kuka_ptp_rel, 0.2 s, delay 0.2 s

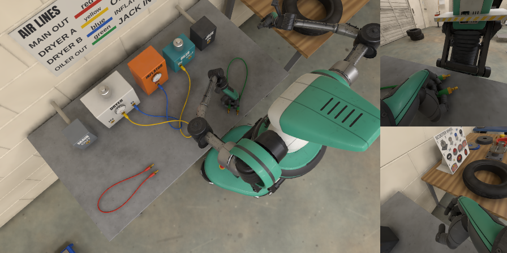R joints 14 95 -23 119 55 -56 133, 486 -413 158, 50 39 -77, 26 -92 -30, 13, tips 18 27 106, 17 67 107, 7 44 74, -10 40 66, -22 39 59. L joints 61 7 -85 69 102 -100 -68, 290 -19 -3, -32 42 -85, 79 61 0, 1, tips 17 -35 105, 19 -57 107, 6 -43 69, -10 -40 62, -21 -40 56. Torso joints 313. Base. Camera 124 448 1347, 17 -17 -97, -69 -72 1

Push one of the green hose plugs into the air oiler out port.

R: GRIP(13.4)
L: PTP_REL {A1 1.06, A2 0.86, A3 0.80, A4 2.05, A5 1.17, A6 -0.62, A7 1.93}
L: GRIP(0.0)
L: SET_middle({middle_x 0.0, middle_y 0.0, middle_z -2.4})
L: SET_ring({ring_x 0.1, ring_y -0.8, ring_z -1.4})
L: SET_little({little_x -0.4, little_y -0.7, little_z -1.3})
